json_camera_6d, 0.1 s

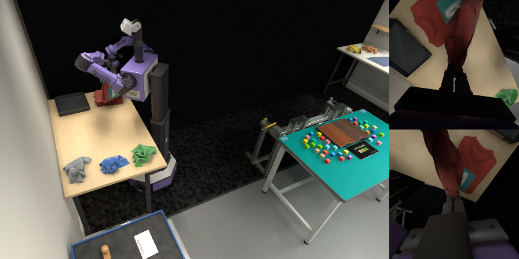R -682 -472 2199, -9 76 65, -88 -36 30, 8. L -739 -390 2096, -8 75 65, 94 28 -21, 10. Base. Camera 2219, 8 -75 -65
{"right": {"position": [-0.682, -0.472, 2.199], "rotation": [-0.463, 0.545, -0.700, -0.882, -0.360, 0.303], "gripper": 0.008}, "left": {"position": [-0.739, -0.390, 2.096], "rotation": [0.343, -0.595, 0.727, 0.936, 0.283, -0.209], "gripper": 0.010}, "base": [0.000, 0.000, 0.000]}

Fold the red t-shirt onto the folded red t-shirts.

{"right": {"position": [-0.682, -0.474, 2.199], "rotation": [-0.463, 0.545, -0.699, -0.882, -0.361, 0.303], "gripper": 0.005}, "left": {"position": [-0.744, -0.389, 2.092], "rotation": [0.375, -0.585, 0.719, 0.923, 0.304, -0.235], "gripper": 0.005}, "base": [0.000, 0.000, 0.000]}
